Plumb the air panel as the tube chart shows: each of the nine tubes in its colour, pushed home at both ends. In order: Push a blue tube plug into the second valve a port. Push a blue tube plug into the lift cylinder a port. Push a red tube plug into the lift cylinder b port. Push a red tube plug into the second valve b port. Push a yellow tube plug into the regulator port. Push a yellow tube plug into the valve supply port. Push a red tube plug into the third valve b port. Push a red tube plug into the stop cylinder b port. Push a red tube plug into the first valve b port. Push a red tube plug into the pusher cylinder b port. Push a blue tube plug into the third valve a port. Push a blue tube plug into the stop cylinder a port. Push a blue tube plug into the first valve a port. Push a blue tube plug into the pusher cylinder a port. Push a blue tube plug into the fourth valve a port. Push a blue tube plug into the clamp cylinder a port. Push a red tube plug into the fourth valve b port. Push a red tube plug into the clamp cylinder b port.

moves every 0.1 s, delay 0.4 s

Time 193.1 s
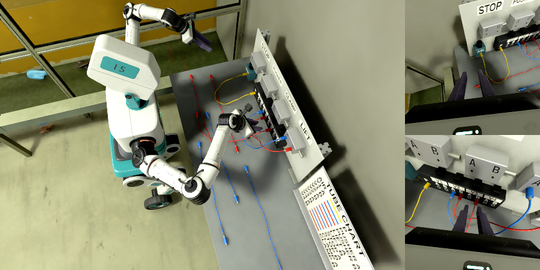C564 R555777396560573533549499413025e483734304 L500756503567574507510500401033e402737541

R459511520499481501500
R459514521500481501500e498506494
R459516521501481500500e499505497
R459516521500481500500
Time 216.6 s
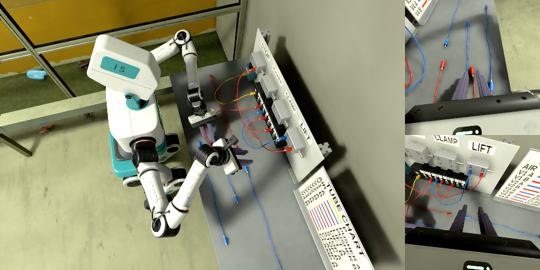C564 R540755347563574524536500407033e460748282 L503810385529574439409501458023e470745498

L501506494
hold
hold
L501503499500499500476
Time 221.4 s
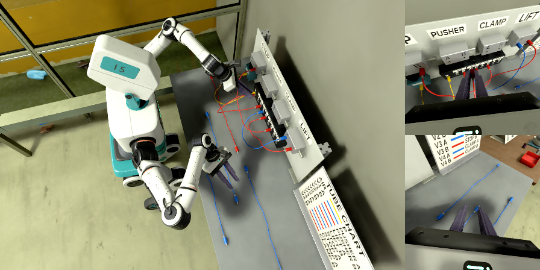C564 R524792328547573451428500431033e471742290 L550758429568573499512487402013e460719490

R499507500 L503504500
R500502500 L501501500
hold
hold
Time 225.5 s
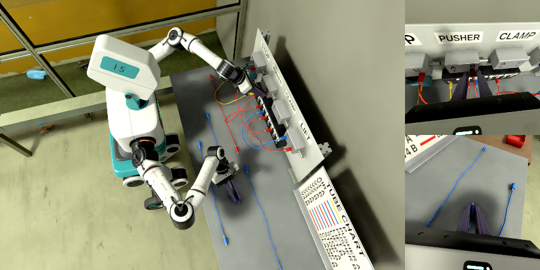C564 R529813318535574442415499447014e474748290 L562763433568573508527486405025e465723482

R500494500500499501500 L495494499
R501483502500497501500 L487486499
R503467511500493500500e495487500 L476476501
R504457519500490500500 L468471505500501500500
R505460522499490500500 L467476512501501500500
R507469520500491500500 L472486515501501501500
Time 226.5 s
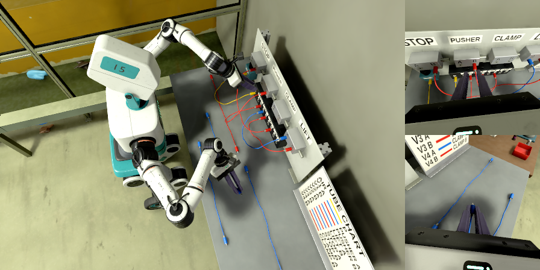C564 R531794326543574448424499435014e473741292 L547751436568573508525487404025e456715491

R501498501 L499500502
R502491507500497500500 L492498507
R504481515500494500500 L484497514501501500503
R507470524500490500500e502482510 L476499525502503501500e481496528
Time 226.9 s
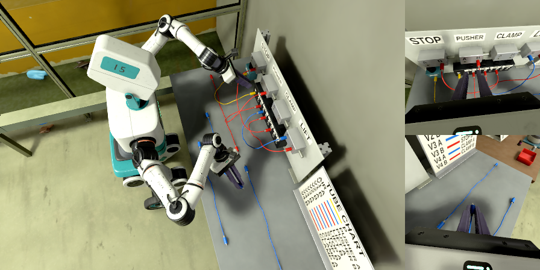C564 R532792327545574450427499432014e473740292 L545750437568573508525487404025e455715492

R510464531500487500500e502477513 L471502534503503501504
R510460534500486500500 L469504539503503501500
R510460534500486500500 L470507539503503501500
R511462535501485500500 L471508539503503501500
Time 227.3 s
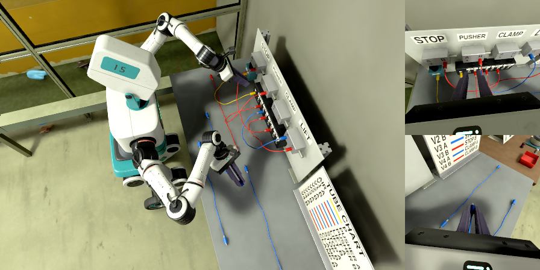C564 R533786332548574453431499427014e474736295 L540749442568573508523489403025e450713500

R512466537501485499500 L471507540503504502503
R515475541500484499500 L471507540503504502500
R517485546500483500500e509487520 L471507539503503501500
R519500547500483500500 L473506536504502501500
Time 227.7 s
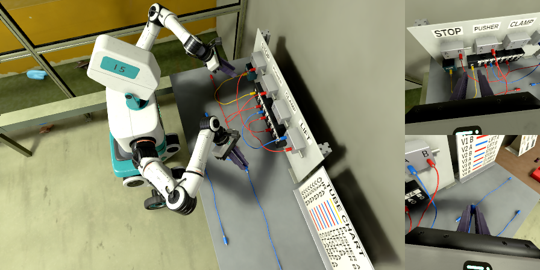C564 R537768347557574464448498414014e476727302 L526751458568573508519493402029e438717517

R520513545500484499500 L475505533503502501500
R521522543501484499500 L482505524502502501500
R520525543501485499500 L489503515501501501504e485508509
R519527541501486500500 L495501507e492501503
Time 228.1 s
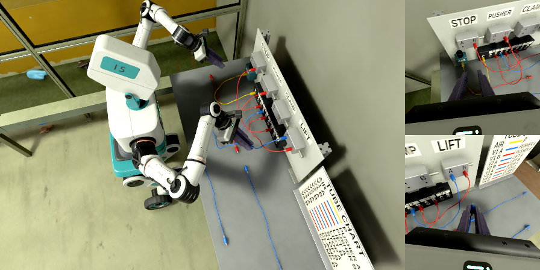C564 R544759366564574479471498404014e480721311 L512754476568573507513497401032e424725531

R519529540501486500500
R519530538501486499500
R517531534501487499500 L500501500501500500497
R515532526501489500500e512513511 L500500500
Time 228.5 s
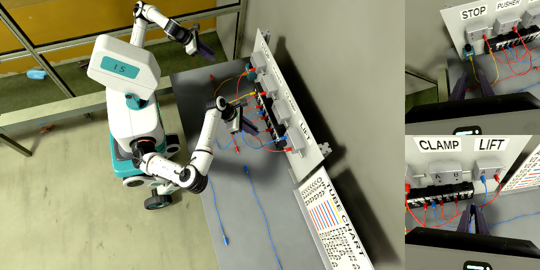C564 R552767383567574493491498400014e486723317 L505756484568573507511500401032e417730536

R513533518500491500500
R510531511500493500500
R507529505501495500500
R505521501501497500500
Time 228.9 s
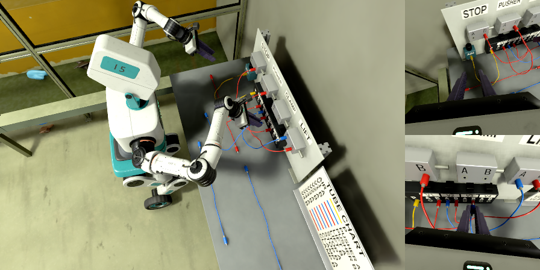C564 R561781402567574508514499401014e494730326 L505756485567574508511501401036e416730536

R503513500
R501506500
hold
hold
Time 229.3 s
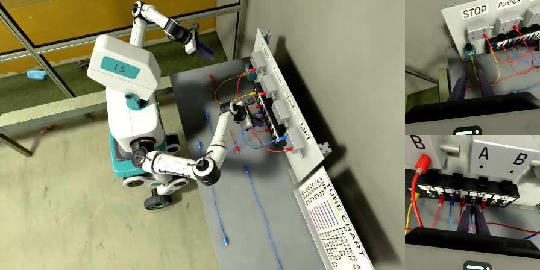C564 R565794406565574515523499403014e498736326 L505756485567574508511501401033e416730536

hold
R504499501500499500500
R509498502500499499500
R512499502
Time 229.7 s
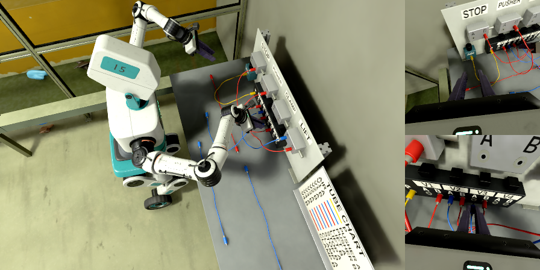C564 R565797406565574515524499403014e498737326 L505756485567574508511501401033e416730536

R512499503
R512499503
R513499503
R511499502
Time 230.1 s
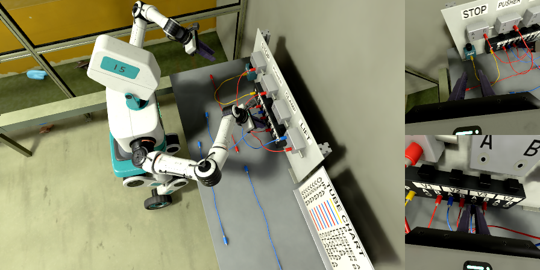C564 R567796407565574516524499403014e498737327 L505756485567574508511501401033e416730536

R507499501
R503499500
R499499499e497495497
R498499499e498496498
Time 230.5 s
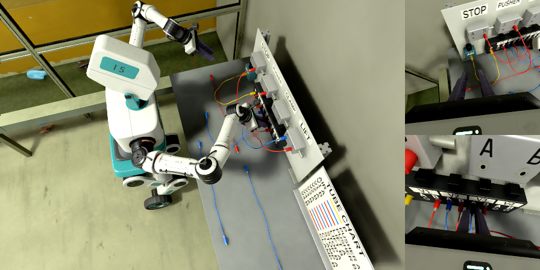C564 R571796408564575515524499403014e499738329 L505756485567573508511501401033e416730536

hold
hold
hold
hold
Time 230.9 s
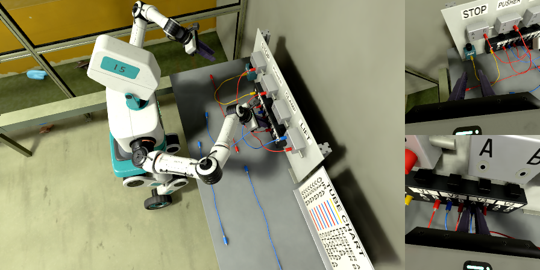C564 R571796408566574516525499403014e499737329 L505756485567574508511501401033e416729536

hold
hold
R498499499500500500514
R498499499500500500511
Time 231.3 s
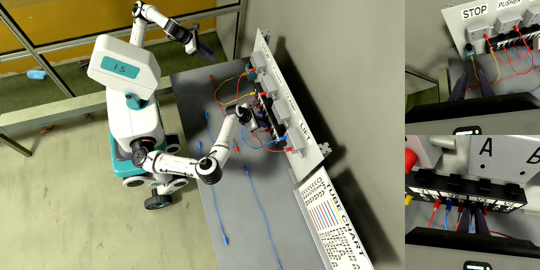C564 R571796408566574516524499403014e499737328 L505756485567574508511501401033e416729536

hold
hold
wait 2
R497496500500499500500 L499500504
R490489498500497500500 L497500512
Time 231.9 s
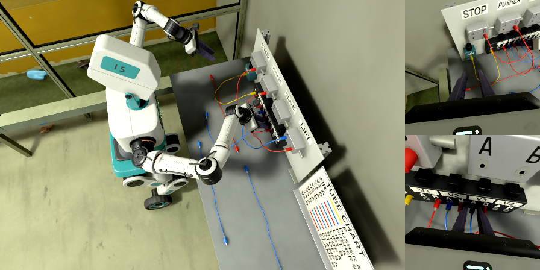C564 R570796407566574516525499403025e499737328 L505756485567574508511501401033e416729536

R481479496500493500500 L494500524
R471468495500489500500 L492500536
R464461495500486500500 L490500544500500501500
R460461495499484501500 L489500548
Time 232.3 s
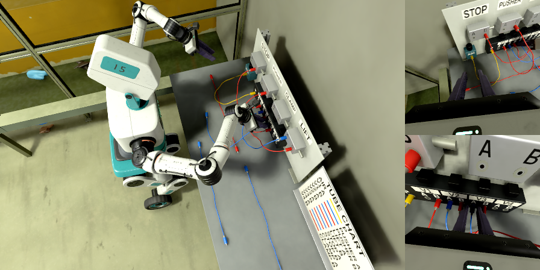C564 R568794407565573518527499404025e498736326 L504756487567574508511501401033e415731537

R458467498499483501504e479494474 L490500547
R456476504500482501500e482498478 L491501545
R454487509500481501503e487503482 L492501537
R455497513500480501500e491505486 L494500526
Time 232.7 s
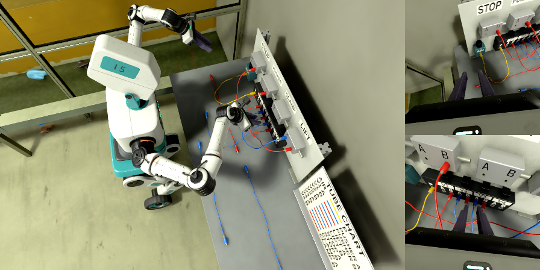C564 R554778404561573530545499411025e490733314 L500756506567574507510501401033e404742543

R456504517500480501503 L497499514
R455509519500480501500
R456511520500480500500 L500500501
R456512520500481501500
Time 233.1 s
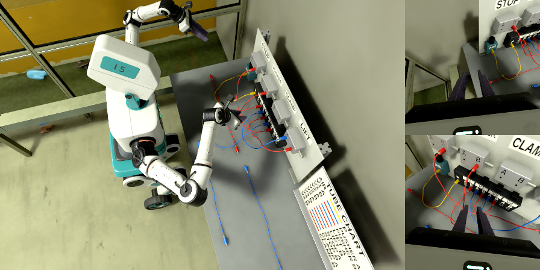C564 R534771408550573546569499427029e484733305 L496756522567574507510500401033e397749545

R458514519500481501503
R463518516500480500500
R468524513500480501500e505510500
R474531511500480501500
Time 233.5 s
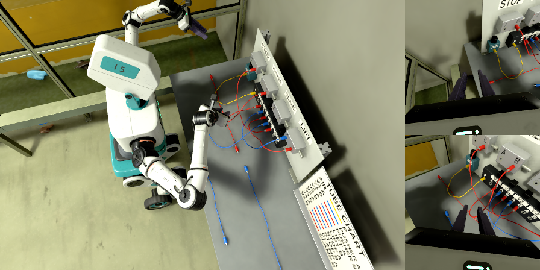C564 R515776416534574558587499451029e484736303 L495756523567574508510501401033e396750545

R481536508500481500500
R489539504500483500500
R495534502500487501505
R499524500500492501500
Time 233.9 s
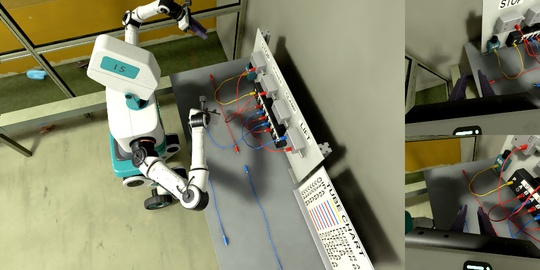C564 R500786423515574566598499479032e486741304 L495756523567574508510501401033e396750545

R500513500500495500500
R500505499
R500501500500500500497
R500500500
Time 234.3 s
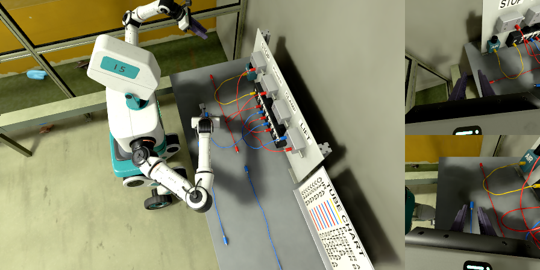C564 R497800424502574567600499498032e489748304 L496756523567574508510501401033e396750545

hold
hold
hold
hold
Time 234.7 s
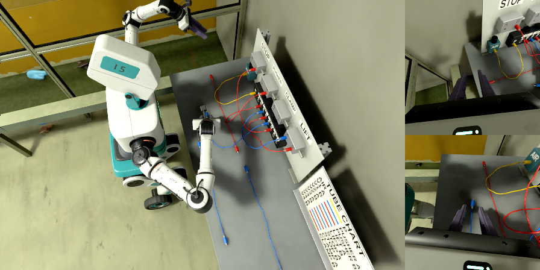C564 R497802424500574567600499501037e490751304 L496756523567574508510501401033e396750545

hold
R501506505
R501513511500499500494
R501518516500498500500e512500515
R501520517500498500493
R500518515
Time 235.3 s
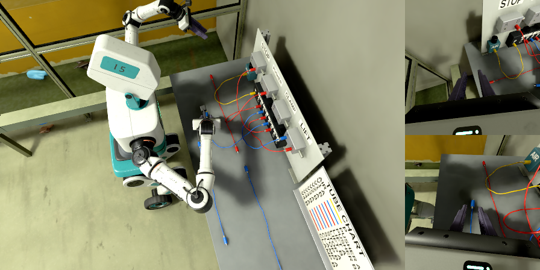C564 R497802424500574567600499501034e490750304 L496756523567574508510501401033e396750545

R499514512
R500509508
R501506505
hold
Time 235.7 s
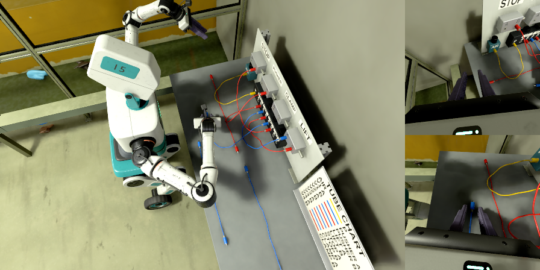C564 R498810431498574567600500503027e496752312 L495756523567574508511501401033e397750545

hold
R500504502500500500473
hold
hold
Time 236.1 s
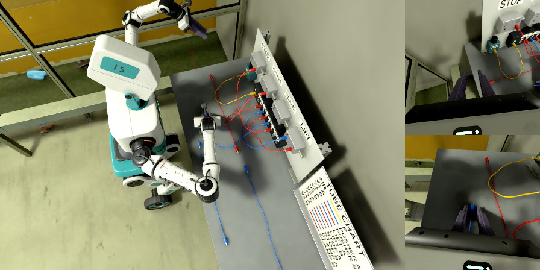C564 R497813434498574567600499503027e497752315 L495756523567574508510501401033e397750545

hold
hold
hold
hold
hold
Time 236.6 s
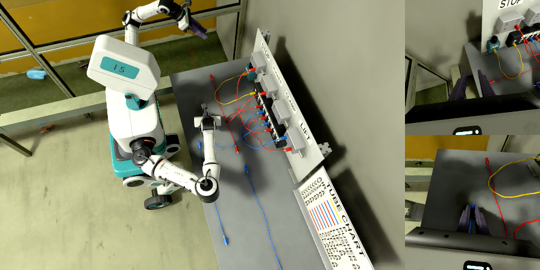C564 R498813434498574567600499503014e497752315 L495756523567574508510501401033e396750545

R500496501500503501500
R502488502500507502500
R507476506500511503500
R511469510500514505500
R516467514501516506500
R519469517502516505500e501477516
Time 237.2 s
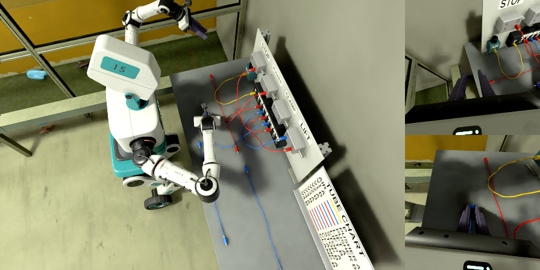C564 R498811435501574568600501498014e497751315 L496756523567574508511501401033e396750545

R519474517502515504500e501478518
R516480515501512503500e502485517
R510489509501507502500
R504496503
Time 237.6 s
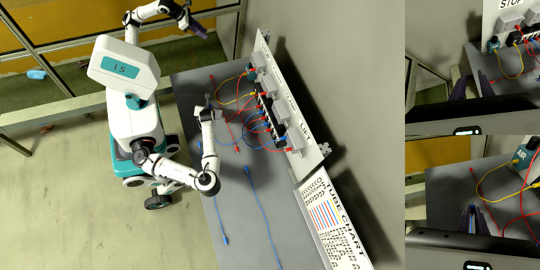C564 R504797440510574567596509475014e498742321 L496756523567574508511501401033e397750545

hold
hold
hold
hold
